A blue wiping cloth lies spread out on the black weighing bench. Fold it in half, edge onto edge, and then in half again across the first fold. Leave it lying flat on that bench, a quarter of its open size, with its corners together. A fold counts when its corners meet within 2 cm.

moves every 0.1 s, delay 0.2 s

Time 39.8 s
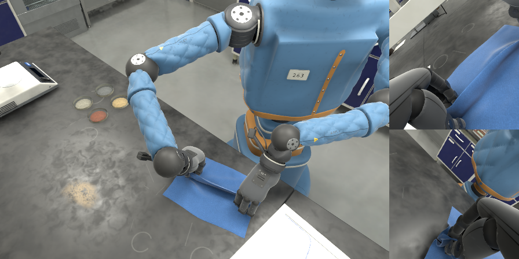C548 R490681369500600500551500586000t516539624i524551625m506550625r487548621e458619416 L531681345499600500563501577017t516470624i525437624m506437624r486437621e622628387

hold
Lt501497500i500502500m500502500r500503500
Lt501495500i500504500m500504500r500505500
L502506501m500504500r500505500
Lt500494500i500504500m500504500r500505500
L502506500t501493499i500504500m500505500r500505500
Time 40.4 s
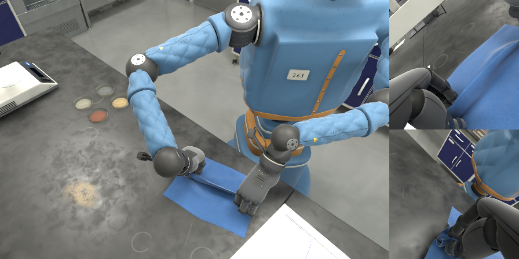C548 R490681369500600500551500586000t516539624i524551625m506550625r487548621e458619416 L531681345499600500563500577015t516470624i525438624m506439624r486439621e622628387

L502506499499499501500i500504500r500505500
L502506499t501492499i500504500m500505500r500506500
Li500505500m500505500r500506500
L502506499499500500500t501491499i500505500m500505500r501506500
Lt501490499i500505500m500505500
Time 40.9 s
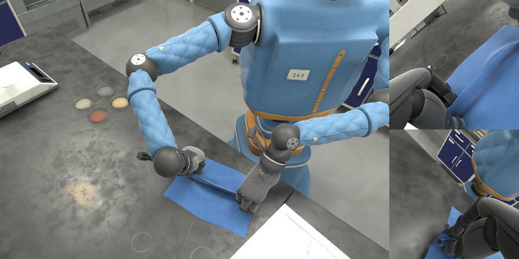C548 R490681369500600500551500586000t516539624i524551625m506550625r487548621e458619415 L531681345499600500563501578007t516468624i524444625m506445624r487447621e622628387

Lt501490499i500505499m500504500
Lt501489499m500503500
L502507499t501488498
Lt502483495i499506498m500504498
Lt505468487i499514494m500509495
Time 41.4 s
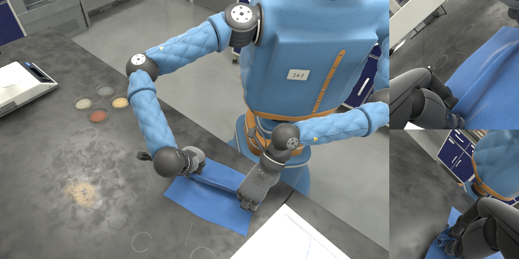C548 R490681369500600500551500586000t516539624i524551625m506550625r487548621e458619415 L531681345499600500564501577000t515466626i524450625m506450625r487453621e622628387

Lt507456479i498522490m500513493
Lt508455477i498522489m500513493
hold
Lt508455477
hold
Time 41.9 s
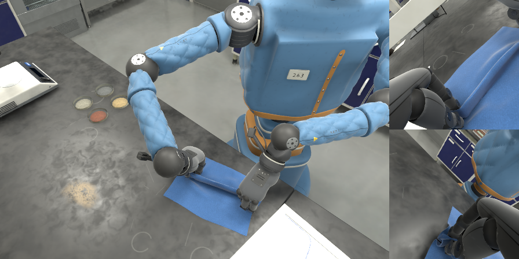C548 R490681369500600500551500586000t516539624i524551625m506550625r487548621e458619415 L531681345498600500564501577000t514464625i524453624m506451625r487453621e622628387

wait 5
R500497502500500500500 L504498498498499501500
R500489501499499500500 L503489497496498502500
R499477497498499502500 L501478496494497503500e506490495
R498470494496499503500 L500471495492497505500
R496471491495499503500e501489495 L498472491490496506500
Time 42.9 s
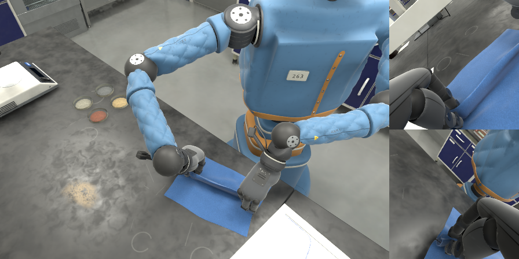C548 R490678369500600499550501587000t516539624i524551625m506550625r487548621e458619416 L531678344497600496562505578000t514464625i523453624m506450626r487453621e624628386

R495474488495499503500 L496476488490495507500
R494476486494499503500 L495479487490495507500
R493478484494499503500 L495481486489495507500
R493481483494499503500 L494483485489495507500
R493482482495499503500 L494485483489495507500
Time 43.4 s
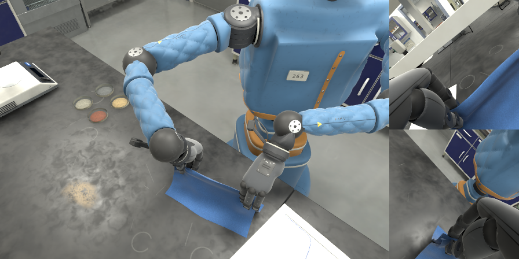C548 R487664362494599489548512587000t516539624i524551625m506550625r487548621e458614415 L528664337486596477553527581000t514464625i523453624m506450626r487453621e626624384

R493484481495499503500 L494487483490496506500
R493485482495500503500 L494489483491496505500
R494488485496500502500 L494491486493497504500
R496491489497499502500e506494490 L496493490495498503500
R499495494e504494494 L499495495497499502500
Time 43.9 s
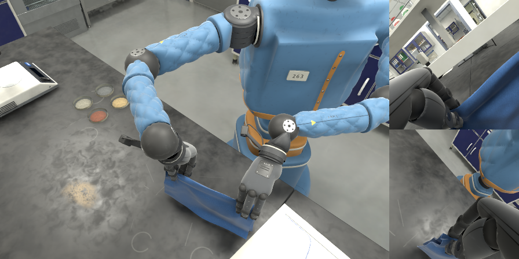C548 R482655351490597480546523586000t516540624i524551625m506550625r487548621e461611410 L523657327478589459542546578000t513463625i523453624m506450626r487453621e622624386

L501498499
L501499501
hold
hold
hold
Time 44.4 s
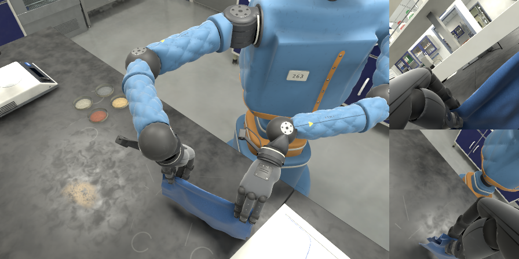C548 R481654348489597478545525586000t516540624i524551625m506550625r487548621e462609408 L522656324476587456540550577000t513463625i523453624m506450626r487453621e620624387

hold
hold
hold
hold
hold
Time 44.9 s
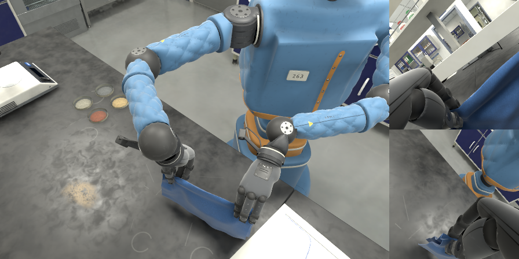C548 R481654348488597478545525586000t516540624i524551625m506550625r487548621e462609408 L522656324476587456540550577000t513463625i523453624m506450626r487453621e619624387

hold
hold
hold
hold
hold
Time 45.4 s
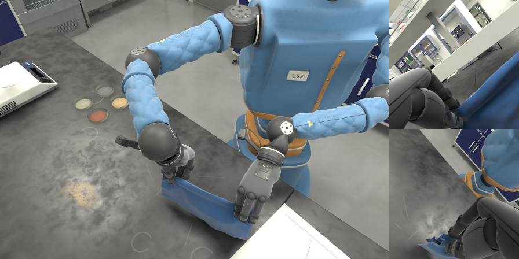C548 R481654348488597478545525586000t516540624i524551625m506550625r487548621e462609408 L522656324476587456540550577000t513463625i523453624m506450626r487453621e620624387

R503501507 L504501507
R507504514498500501500 L507503513e509503497
R511508521497500501500 L511507520e515506495
R514511527496500502500 L514510527499500500500e518511496
R515516531495500503500 L516515530e519516498
R516518532493500503500 L516517531499500501500e518518500
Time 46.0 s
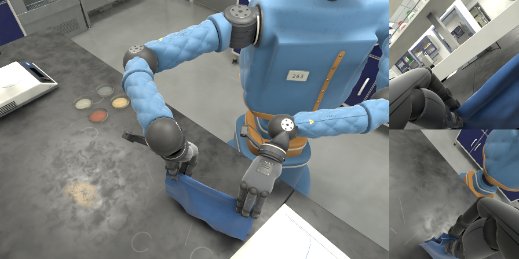C548 R483656353487596476544527585000t516540624i524551625m506550625r487548621e459610412 L525658329476586456540550577000t513463625i523453624m506450626r487453621e624626385

R516521532493500503500 L516519531499500501500e516527504
R516521532493501503500 L515520530499500500500e515532508
R516522531492500503500 L515520530499500500500e513535512
R515522531492500504500 L515520530498500501500e513533514
R515520529493500503500 L514518528e512532516
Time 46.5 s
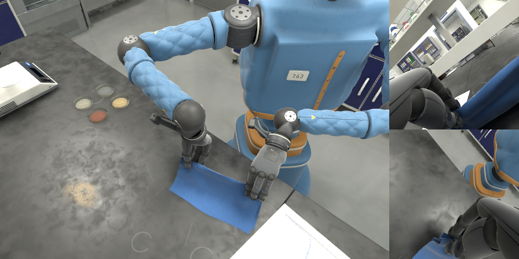C548 R492667369481591464542541581000t516540624i524551625m506550625r487548621e452611427 L533668345475585454540552576000t513463625i523453624m506450626r487453621e634638386

R514517526493500503500 L513516525e510527515
R510513521495500502500 L511512519499499500500e508518511
R507507515497500501500 L507507514e505514509
R504503508 L504503507500500500500e502509507
hold
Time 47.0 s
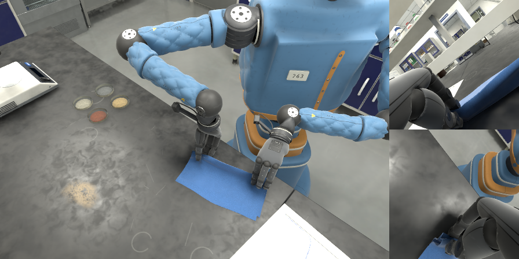C548 R499678383475584452539554575000t516540624i524551625m506550625r487548621e450611435 L540678359474584452539554574000t513463625i523453624m506450626r487453621e641654394

hold
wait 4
R501498500
hold
hold
hold
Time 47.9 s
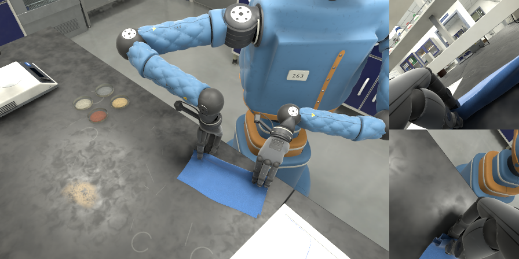C548 R500679385475584452539554574000t516540624i524551625m506550625r487548621e450611435 L541679361475584452539554575000t513463625i523453624m506450626r487453621e642656395

L501498500501500500500t508461481i499516492m500510494r500497500
L502498499502500499500t505483493i500496501m500495499r499489501
L502498498502500499500t503511499i502478501m500482500r498478502
L501498499503500498500t503521499i502474501m500472501r498478500
L500497499505500497500t503528500i502476499m500478499
L499496498506500497500t501516499m500489498r499492498
